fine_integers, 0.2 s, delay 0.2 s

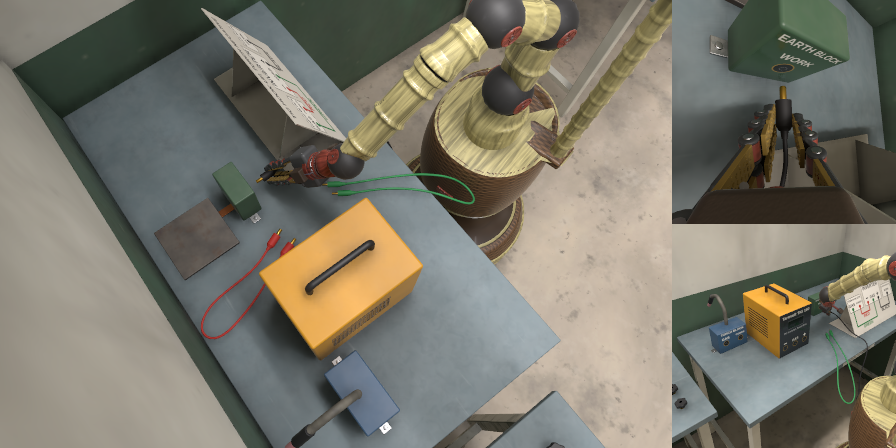R 571 -331 884, 28 -68 -68, -16 -73 66, 19. Base. Camera 883 223 2136, -23 -25 -94, -66 75 -4
57052,-33085,88446,23587,-627,4194,1935,0,0,0

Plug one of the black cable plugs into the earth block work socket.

57045,-33095,88454,23584,-617,4201,48,4,17,1
